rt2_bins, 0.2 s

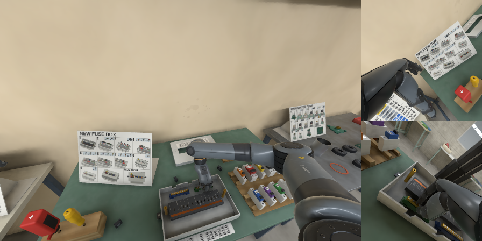R 432 -228 878, 0 3 -100, -100 -2 0, 2, tips 16 37 123, 24 56 125, 6 56 125, -14 42 57. L 430 466 1224, 0 0 -100, -97 26 0, 96, tips 17 13 122, 29 -106 123, 6 -107 125, -18 -107 121. Base. Head -14 34. Camera 135 -22 1529, 80 -20 -56, -25 -97 0

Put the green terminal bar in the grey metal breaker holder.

0 128 128 128 128 128 128 245 127 121 130 128 133 129 128 132 130 128 128 128 128 128 128 128 128 128 0 128 128 128 128 128 128 128 128 128 128 128 128 128 128 128 128 128
